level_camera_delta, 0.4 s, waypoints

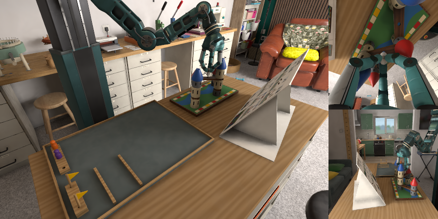R 208 310 807, -2 100 4, -69 -4 72, 9, tips 0 -12 152, 11 7 152, -12 7 152. Base. Camera 470, -1 56 83, 100 2 0

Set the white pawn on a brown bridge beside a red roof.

R500510500500500501491t500508497i489495494m510494495
